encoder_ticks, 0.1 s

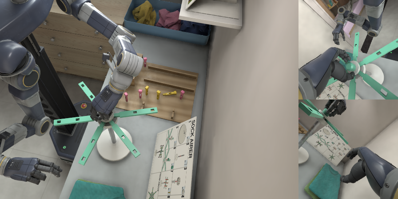R joints 105 18 -10 109 85 -108 -64, 255 -476 1048, 59 -2 -81, 80 21 57, 70, tips 15 4 125, 24 89 126, 6 89 125, -10 40 66, -21 39 60. L joints -25 82 -43 50 83 -98 -54, 386 -226 1134, 0 -1 -100, 59 81 -1, 44, tips 15 -17 124, 24 -76 125, 6 -76 125, -10 -40 65, -21 -39 59. Torso joints 627. Base. Camera 623 -575 1893, -10 50 -86, 97 25 3
3246,2256,1932,3289,3017,818,1315,70,15,4,125,24,89,126,6,89,125,-10,40,66,-21,39,60,1758,2979,1558,2613,2992,938,1432,44,15,-17,124,24,-76,125,6,-76,125,-10,-40,65,-21,-39,59,627,0,0,2048

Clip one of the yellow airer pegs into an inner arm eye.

3246,2256,1932,3289,3017,818,1315,71,15,4,125,24,89,126,6,89,125,-10,41,66,-21,39,60,1753,3001,1566,2600,2996,925,1437,43,15,-18,124,24,-76,125,6,-76,125,-10,-40,65,-21,-39,59,627,0,0,2048
